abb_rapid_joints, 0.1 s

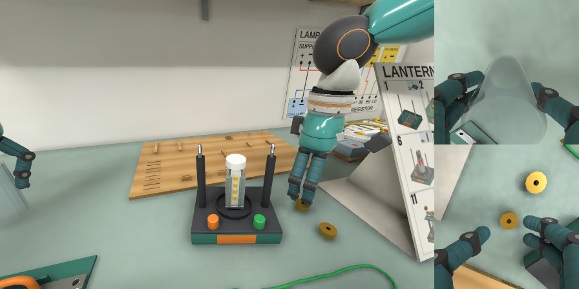R joints 91 71 -101 112 90 -62 -66, 408 -262 868, 0 0 -100, -56 83 0, 38, tips 0 -28 146, 12 27 147, -12 27 147. L joints 85 59 -87 80 -84 73 -2, 529 275 883, 0 0 -100, 76 -65 0, 50, tips 0 33 145, 12 -34 146, -12 -33 147. Torso joints 486. Base. Head -16 24. Camera 197 -25 1078, 88 -25 -41, -27 -96 0
T_ROB_R: MoveAbsJ [90.9,71.4,-100.9,112.2,89.8,-61.9,-65.6], vmax, fine, tool0;
T_ROB_R: g_MoveTo 37.8;
T_ROB_R: Set_thumb [0.0,-28.0,145.6];
T_ROB_R: Set_index [11.5,26.9,146.7];
T_ROB_R: Set_middle [-11.5,26.9,146.6];
T_ROB_L: MoveAbsJ [84.8,59.1,-86.6,80.4,-84.4,73.1,-2.4], vmax, fine, tool0;
T_ROB_L: g_MoveTo 50.1;
T_ROB_L: Set_thumb [0.0,33.4,145.1];
T_ROB_L: Set_index [11.5,-34.0,146.4];
T_ROB_L: Set_middle [-11.5,-33.5,146.6];
Set_torso [486.2];
Set_base [0.0,0.0,0.0];
Set_head [-15.9,24.0];

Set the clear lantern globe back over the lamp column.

T_ROB_R: g_MoveTo 38.4;
T_ROB_R: Set_thumb [0.0,-28.6,145.5];
T_ROB_R: Set_index [11.5,27.4,147.1];
T_ROB_R: Set_middle [-11.5,27.4,147.0];
T_ROB_L: MoveAbsJ [85.9,59.8,-86.1,80.9,-83.8,74.5,-2.4], vmax, fine, tool0;
T_ROB_L: g_MoveTo 35.6;
T_ROB_L: Set_thumb [0.0,16.9,141.0];
T_ROB_L: Set_index [11.5,-21.0,143.6];
T_ROB_L: Set_middle [-11.5,-20.4,143.8];
